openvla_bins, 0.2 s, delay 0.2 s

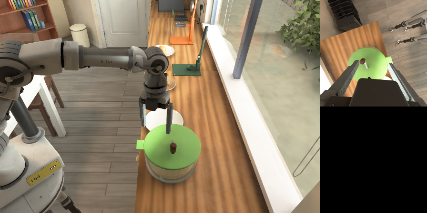R -14 67 759, 0 79 61, -92 -24 31, 80. Camera 1786, 0 -75 -66

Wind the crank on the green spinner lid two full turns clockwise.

128 128 127 128 128 128 253
